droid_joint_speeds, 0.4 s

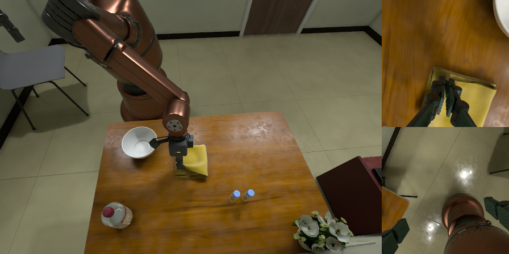R joints 153 39 -91 74 -45 100 -112, 504 80 391, 0 0 -100, 0 -100 0, 138. L joints 145 57 117 109 69 47 8, 400 745 52, 13 11 -99, -74 -65 -17, 4. Torso joints 122. Camera 586 941 739, -43 -33 -84, -63 77 1

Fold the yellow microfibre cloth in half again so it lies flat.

[0.00, 0.00, 0.00, 0.00, 0.00, 0.00, 0.00, 0.00, -0.01, 0.01, 0.03, 0.02, 0.02, -0.03, -0.02, 0.97, 0.000]
